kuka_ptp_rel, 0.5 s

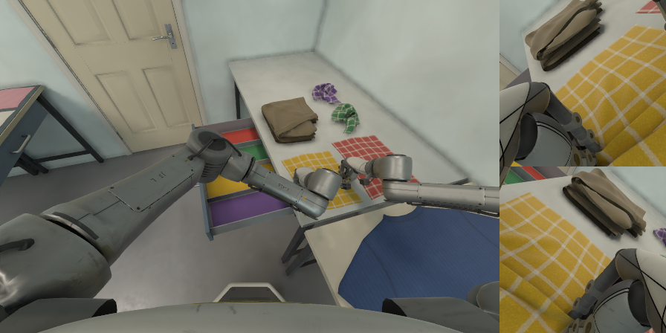R joints 43 77 -86 105 18 -20 69, 577 -396 817, 1 0 -100, 94 33 1, 0, tips 17 40 135, 24 53 135, 7 59 136, -11 51 131. L joints 74 -4 -102 81 37 -83 124, 533 -220 817, 1 -1 -100, -99 -14 -1, 0, tips 17 -44 134, 28 -54 136, 6 -54 135, -11 -51 132. Torso joints 778. Base. Head 0 52. Camera 130 -3 1470, 62 0 -79, 0 -100 0

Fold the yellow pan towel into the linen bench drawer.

R: PTP_REL {A1 0.29, A2 0.15, A3 -0.15, A4 0.23, A5 0.26, A6 -0.10, A7 -0.09}
L: PTP_REL {A1 0.10, A2 0.04, A3 0.13, A4 0.08, A5 0.07, A6 -0.08, A7 -0.07}
L: SET_thumb({thumb_x 0.6, thumb_y 0.8, thumb_z 1.1})
